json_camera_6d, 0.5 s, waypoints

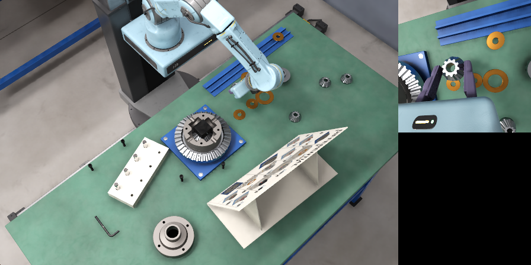R 154 -178 1664, -37 1 93, 75 -59 30, 44. Base. Camera 1453, -4 -49 -87
{"arm": {"position": [0.154, -0.178, 1.664], "rotation": [-0.550, -0.808, -0.211, 0.750, -0.589, 0.301], "gripper": 0.044}, "base": [0.000, 0.000, 0.000]}

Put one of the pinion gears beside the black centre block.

{"arm": {"position": [0.131, -0.157, 1.603], "rotation": [-0.647, -0.750, 0.136, 0.748, -0.591, 0.301], "gripper": 0.034}, "base": [0.000, 0.000, 0.000]}
